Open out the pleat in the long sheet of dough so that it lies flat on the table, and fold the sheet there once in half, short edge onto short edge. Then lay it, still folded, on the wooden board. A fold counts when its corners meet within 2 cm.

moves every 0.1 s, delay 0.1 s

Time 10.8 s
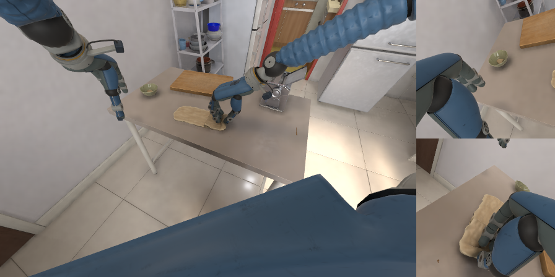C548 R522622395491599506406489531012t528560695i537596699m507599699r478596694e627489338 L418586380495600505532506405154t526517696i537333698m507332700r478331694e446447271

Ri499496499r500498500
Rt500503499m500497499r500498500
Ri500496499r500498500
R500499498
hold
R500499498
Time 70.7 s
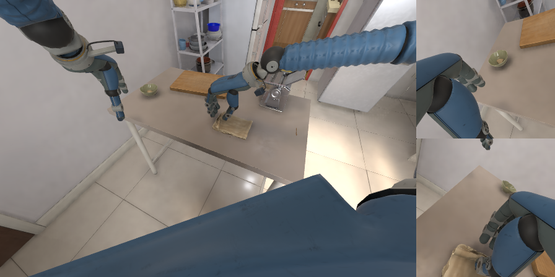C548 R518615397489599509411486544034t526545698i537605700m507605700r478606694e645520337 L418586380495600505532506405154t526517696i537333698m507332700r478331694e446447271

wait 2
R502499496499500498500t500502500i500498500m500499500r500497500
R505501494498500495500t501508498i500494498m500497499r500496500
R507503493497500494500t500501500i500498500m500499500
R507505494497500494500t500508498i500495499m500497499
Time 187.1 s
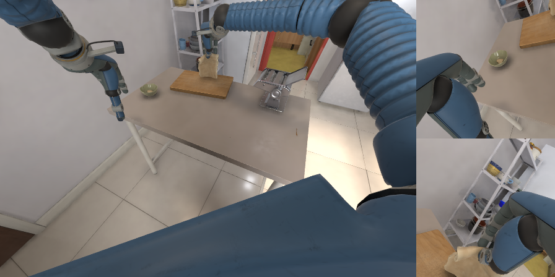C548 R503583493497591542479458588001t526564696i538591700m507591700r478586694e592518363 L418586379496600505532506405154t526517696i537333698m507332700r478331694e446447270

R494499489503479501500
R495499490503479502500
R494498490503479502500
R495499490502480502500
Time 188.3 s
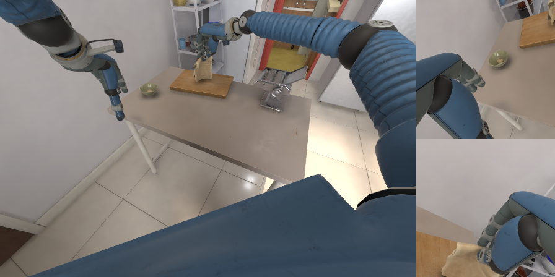C548 R497584487468587538433451555000t529565696i538592700m507589699r478586694e605531361 L418586380495600505532506405154t526517696i537333698m507332700r478331694e446446269

R496500493502486503500
R496501493502488502500
R498504494501491501500
R501509494499495499500
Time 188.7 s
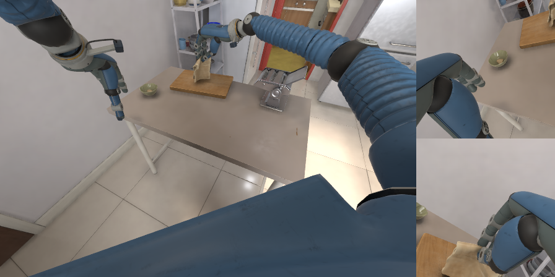C548 R495585485461585535426448543000t529565696i538592700m507589699r478586694e604541362 L418586379495600505532506405154t526517696i537333698m507332700r478331694e446446269

R504512493498498497500
R507513492497500496500
R509514491497500494500
R511514491497500494500
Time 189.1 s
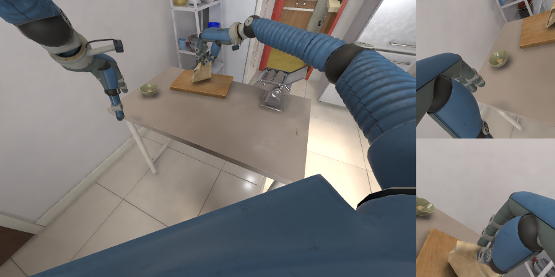C548 R497590483462587532423451542000t529565696i538592700m507589699r478586694e603543362 L418586379495600505532506405154t526517696i537333698m507332700r478331694e447446269

R512515490496500493500e494503501
R514516490496500493500
R516518489495500492500
R517519489496500492500
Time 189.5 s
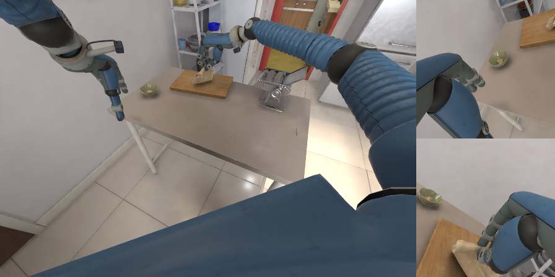C548 R501596481468591528420458544000t529565696i538592700m507589699r478586694e604543362 L418586380495600505532506405154t526517696i537333698m507332700r478331694e446446270

R518519489495500491500
R517518488495500491500
R517517489495500490500
R516517488495500490500
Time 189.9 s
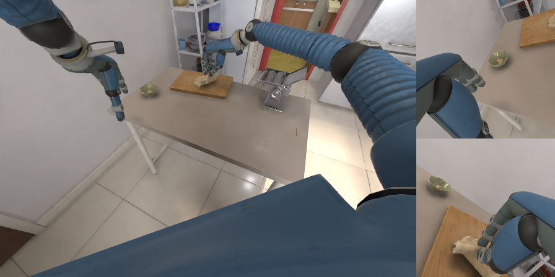C548 R508604477478595523417470546000t529565696i538592700m507589699r478586694e606541361 L418587379495600505532506405154t526517696i537333698m507332700r478331694e446447270

R514516489495500491500
R512514490495500491500
R509511492496500492500
R506509493496500493500
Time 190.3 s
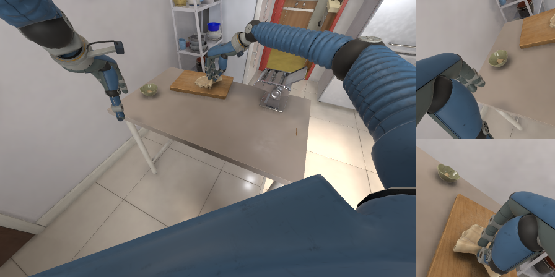C548 R513609474486597518415479547000t529564696i538591700m507589699r478586694e606540361 L418587379495600505532506405154t526517696i537333698m507332700r478331694e446447270

R503505495
R502502496499500497500
hold
hold
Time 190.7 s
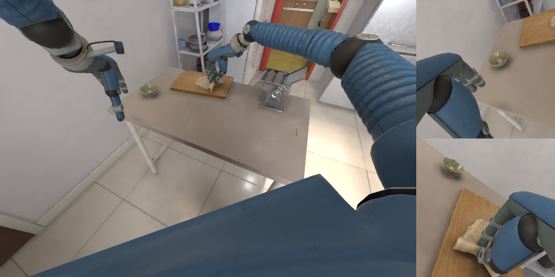C548 R514612473491598515414484548000t529564696i538591700m507589699r478586694e604538362 L418587380495600505532506405154t526517696i537333698m507332700r478331694e446447270

hold
R499500499500502497500
R497503500500505494500
R495506500500508493500
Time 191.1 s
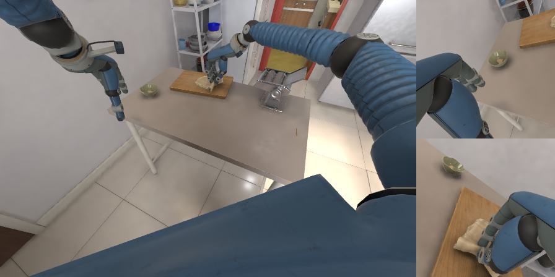C548 R515612473493599515414486549000t529564696i538591700m507589699r478586694e603537362 L418586379495600505532506405154t526517696i537333698m507332700r478331694e446447270

R494506501500509493500
R495506500501509495500e484499504
R497505500502508497500t500521492 Le502507507
R498505500504507500500t500515495i499488496m500497499r500502500e499505501
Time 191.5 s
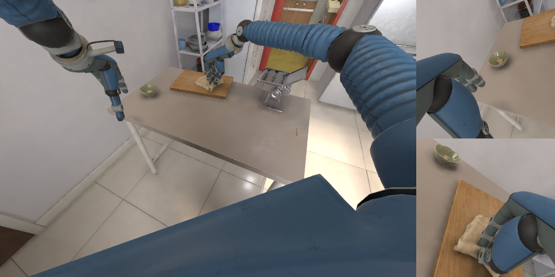C548 R513614473501599516419492558000t529564696i538591700m507589699r478586694e600534363 L418587379495600505532506405154t526517696i537333698m507332700r478331694e447448269

R498501501506506503500t498501499i499497498m500502500r500507500
R498501502506505504500t498488502i499507500m500510501r500511500
R498501502505504503500t498491502i500503500m500505501r500508500
R497498502504503502500t498482501i500512500m500513500r500512500
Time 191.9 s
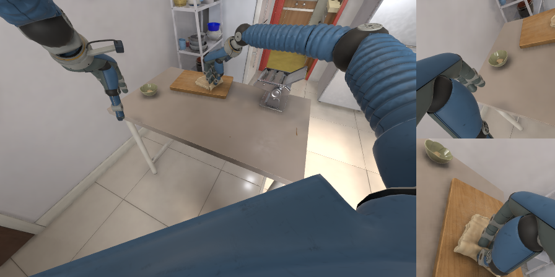C548 R513614475499598521423486562010t527559697i537594699m507595699r478594694e603533362 L418586380495600505532506405154t526517696i537333698m507332700r478331694e447447270

R496498502504503500500t499489501i500505500m500503500r500504500
R496498502503502498500t499482500i500511500m500510500r500510500
R496498503502502496500t500491500i500503500m500502500r500504500
R496498502500501495500t500486499i500508500m500509500r500509500
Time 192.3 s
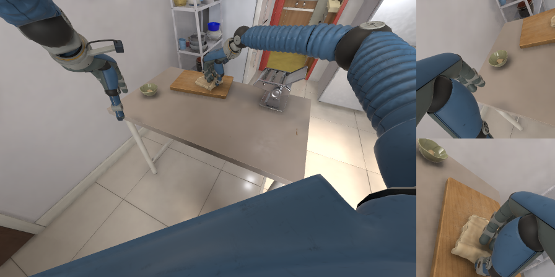C548 R512614476500597524425484564037t526541698i537604700m507604700r478604694e604532362 L418586380495600505532506405154t526517696i537333698m507332700r478331694e447447270

R496498501499501494500t501498500r500506500
Rt501502500
Ri500503500
R499498498500500499500
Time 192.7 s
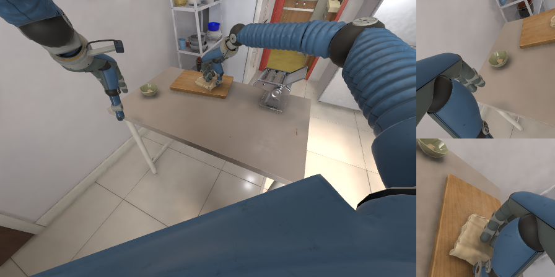C548 R511614477506597523425489565047t526537698i537609699m507610700r478611694e599530363 L418586380495600505532506405154t526517696i537333698m507332700r478331694e447447270

R500498498
Rt500501500i500501501
hold
R499499498499500500500t500503500m500499500r500495500
R497500499498500500500t500507499i500497499m500497499r500494500
R496502499498500501500t500511498i500494498m500496499
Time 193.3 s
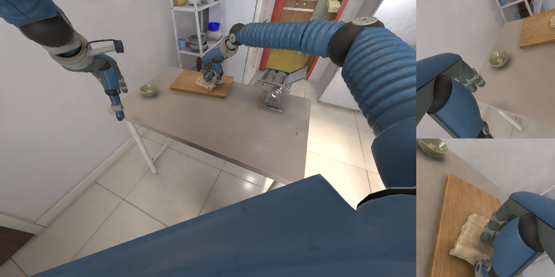C548 R511614477506597523425489565045t527540698i537610700m507610700r478610694e599530363 L418586380495600505532506405154t526517696i537333698m507332700r478331694e447446270

R496502499498500501500t500508499i500495499r500497500
R498502499t500503500i500498500
R499502498t501500500
Rr500498500
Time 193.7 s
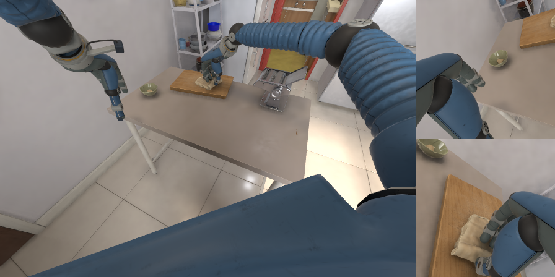C548 R511615477505598520425490565034t526547697i537607699m507607699r478604694e597531363 L418586380495600505532506405154t526517696i537333698m507332700r478331694e447446270

Rt500499500
hold
Rt500499501i500501501m500500501
hold
Rt500499500
Rt500501500i501500500m500498500r500499500
R500501497r500498500
R500500497r500499500
R500500496t500499500i500501500m500501500r500502500
R501501496t500497500i500502500m500504500r500507500
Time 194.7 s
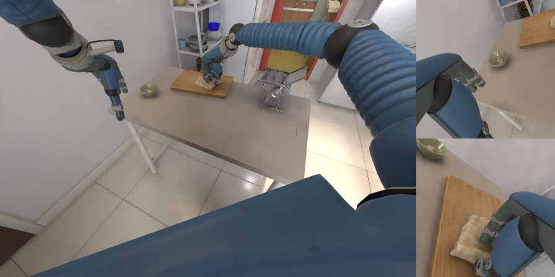C548 R510615477504598521425490565036t526544698i537606699m507605699r478601694e597531364 L418586380495600505532506405154t526517696i537333698m507332700r478331694e447447270

R501501496499500499500t500492500i500507500m500509500r500513500
R502500496t501496500i501504500m500504500r500508500
R502500496t501490500i501511501m500508500r500510500
R502500496t500496500i501508501m500503500r500503500
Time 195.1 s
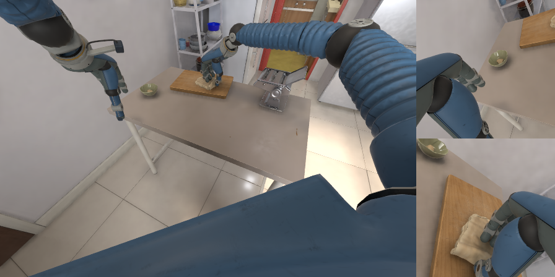C548 R511615477505598520425490566046t526538698i537609699m507612699r478612694e597531363 L418586380495600505532506405154t526517696i537333698m507332700r478331694e447447270

R502500495t500492500i500514501m500508500r500508500
R502501496t500498500i500510501m500503500r500502500
R502501496499499499500t500493500i500516500m500507500r500507500
R502500497t500497500i501511500m500503500r500503500
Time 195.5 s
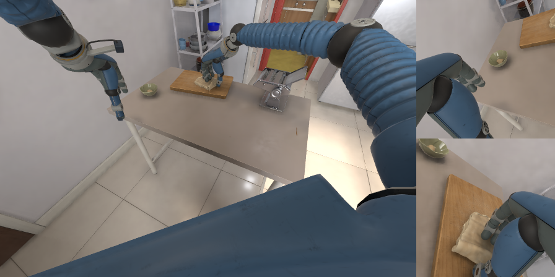C548 R512615476505598520425490565062t526531698i537619700m507619700r478619694e599531363 L418586380495600505532506405154t526517696i537333698m507332700r478331694e447447270

R503500497499500498500t500493500i501515500m500506500r500507500
R502500496t500496500i501509500m500503500r500504500
R502500496t500494500i500511500m500506500r500505500
Rt500497500m500505500
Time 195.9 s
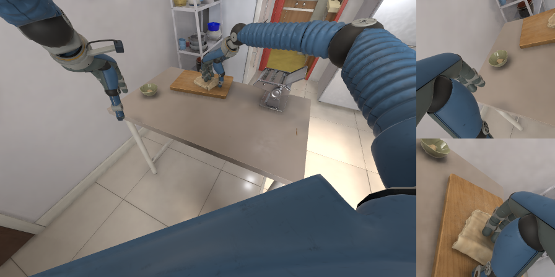C548 R512615475505598519425491565076t526525698i537629699m507625700r478625694e599531363 L418586380495600505532506405154t526517696i537333698m507332700r478331694e447447270

hold
Ri500503501m500500499
Ri500501501m500499500
Ri500500501
Ri501499500
Ri501498500m500499500
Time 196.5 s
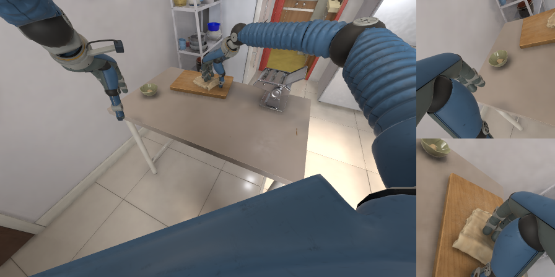C548 R513615475505598519425491565082t526522698i537633700m507628700r478628694e599530363 L418586380495600505532506405154t526517696i537333698m507332700r478331694e447447270

Ri501497500
Ri500497500
R499498498t500499500i500497500m500501500r500501500
R498494498i500496500
R496489499501500498500t500504500i500495500m500496500r500497500
R494485501501500497500i500495500
R492483503502500497500t500512500i500488500m500488500r500488500
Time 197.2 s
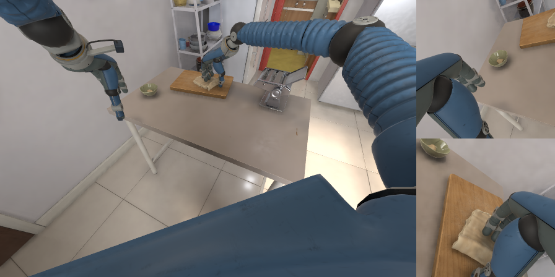C548 R512614475506598519425491566080t526522698i537629700m507628700r478628694e599530363 L418586380495600505532506405154t526517696i537333698m507332700r478331694e447447270

R490484505502500498500t500499500i500499500m500499500r500495500
R490489506t501506499i500496499m500498499r500495500e480506505
R490495505502500500500t500501500i500496500m500497500r500497500
R493500504502500500500t500510500i500488500m500488500r500488500
